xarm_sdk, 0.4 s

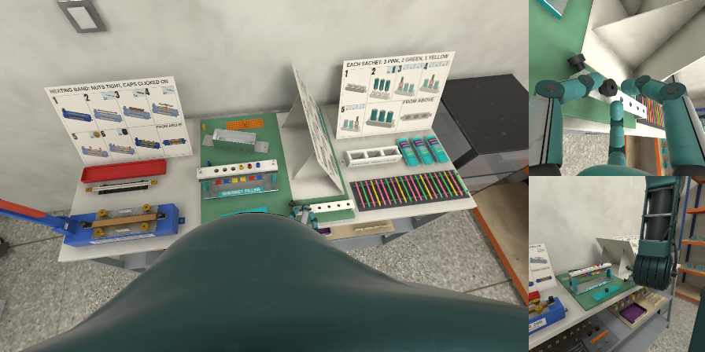R 343 -172 76, 86 -40 -33, -22 -85 47, 30, tips 0 -28 153, 13 7 148, -23 13 152. Base. Head -7 62. Camera 94 -8 823, 47 -6 -88, -12 -99 0
arm.set_servo_cartesian([343.3, -172.3, 76.3, 124.8, -55.2, 35.2])
arm.set_gripper_position(171)
arm.move_thumb(0.0, -28.3, 152.7)
arm.move_index(12.9, 7.4, 147.7)
arm.move_middle(-22.9, 13.2, 151.9)
base.move(0.0, 0.0, 0.0)
head.move(-7.0, 62.0)

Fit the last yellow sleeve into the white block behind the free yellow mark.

arm.set_servo_cartesian([339.4, -171.1, 78.5, 124.8, -55.1, 35.2])
arm.set_gripper_position(223)
arm.move_thumb(0.0, -28.2, 152.7)
arm.move_index(23.5, 14.1, 152.5)
arm.move_middle(-24.4, 13.8, 152.9)
